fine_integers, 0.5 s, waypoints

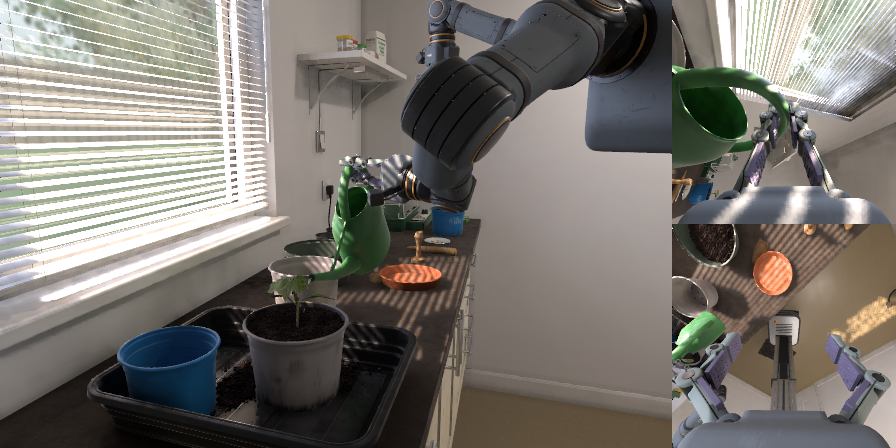R 625 15 497, 0 0 -100, 0 -100 0, 106. L 438 379 357, 92 38 12, -23 25 94, 13. Camera -396 807 425, 89 -42 -19, -43 -90 -1
62541,1547,49746,31392,10,-49,10594,43759,37945,35667,6618,14540,13216,1308

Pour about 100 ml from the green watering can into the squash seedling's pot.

62509,1530,49758,31405,10,-24,10597,43609,38110,36063,6416,14449,13167,0
